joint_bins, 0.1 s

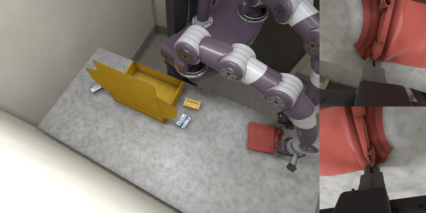R joints -12 84 3 55 -3 42 -110, 549 -93 41, -7 -5 -100, 82 56 -8, 4. L joints -20 77 2 79 10 25 -45, 472 22 41, -7 -5 -100, -82 -57 9, 3. Torso joints 884. Base. Camera 379 -567 1047, -35 22 -91, 67 74 -8

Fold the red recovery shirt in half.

128 130 127 126 128 130 128 50 129 128 128 127 127 129 126 49 128 128 128 128
